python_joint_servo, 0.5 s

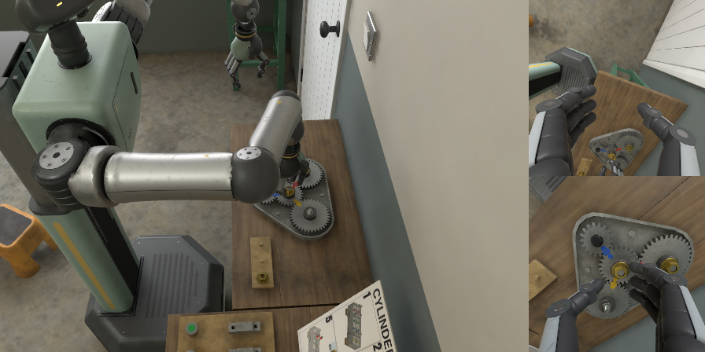R joints 99 13 -108 96 -69 5 115, 510 -6 85, 4 5 -100, 53 85 7, 37, tips 0 -28 145, 23 25 146, 0 26 146, -23 26 147. L joints 134 66 -127 129 -83 15 -13, 400 339 192, 0 0 -100, 95 31 0, 60, tips 0 40 145, 23 -38 147, 0 -38 147, -23 -38 147. Torso joints 716. Base. Camera 432 -778 1093, 1 62 -78, 100 -2 -1
right.servo_j([1.726, 0.225, -1.890, 1.674, -1.212, 0.089, 2.007])
right.gripper.move(0.037)
right.move_thumb(0.000, -0.028, 0.145)
right.move_index(0.023, 0.025, 0.146)
right.move_middle(0.000, 0.026, 0.146)
right.move_ring(-0.023, 0.026, 0.147)
left.servo_j([2.336, 1.155, -2.222, 2.258, -1.440, 0.260, -0.231])
left.gripper.move(0.060)
left.move_thumb(0.000, 0.040, 0.145)
left.move_index(0.023, -0.038, 0.147)
left.move_middle(0.000, -0.038, 0.147)
left.move_ring(-0.023, -0.038, 0.147)
torso.move(0.716)
base.move(0.000, 0.000, 0.000)

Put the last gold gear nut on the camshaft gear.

right.servo_j([1.806, 0.314, -1.927, 1.772, -1.185, 0.157, 1.638])
right.gripper.move(0.036)
right.move_ring(-0.023, 0.025, 0.147)
left.servo_j([2.334, 1.155, -2.223, 2.258, -1.438, 0.258, -0.231])
left.gripper.move(0.059)
left.move_index(0.023, -0.038, 0.146)
left.move_middle(0.000, -0.037, 0.147)
torso.move(0.717)
